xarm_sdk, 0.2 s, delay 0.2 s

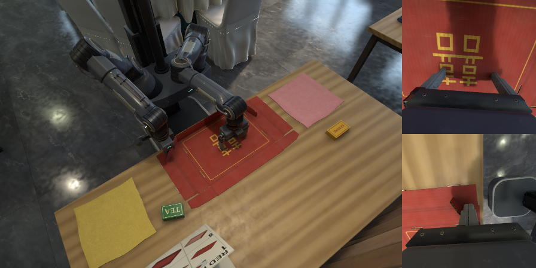R 486 -249 811, -1 0 -100, -100 1 1, 0. L 610 10 795, 1 0 -100, 2 100 0, 110. Base. Camera 1035 -358 1706, -49 25 -83, 56 83 -8
right.set_servo_cartesian([486.2, -249.0, 811.2, 179.5, 0.1, -90.4])
right.set_gripper_position(0)
left.set_servo_cartesian([610.0, 10.1, 794.9, -180.0, 0.6, 178.9])
left.set_gripper_position(847)
base.move(0.0, 0.0, 0.0)

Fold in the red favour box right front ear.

right.set_servo_cartesian([521.8, -206.6, 810.5, 179.7, 0.1, -90.5])
right.set_gripper_position(37)
left.set_servo_cartesian([609.3, 10.6, 786.1, -180.0, 0.3, 178.9])
